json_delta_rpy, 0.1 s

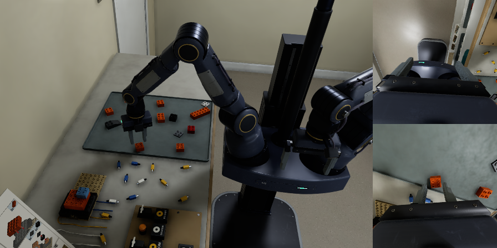R 54 -578 57, 0 0 -100, -46 89 0, 40. L 308 -21 264, 0 0 -100, 0 -100 0, 110. Base. Camera 945 -304 906, -77 -7 -64, -12 99 4

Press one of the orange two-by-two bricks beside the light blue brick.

{"right": {"position": {"x": -1.4, "y": 0.5, "z": -0.5}}}
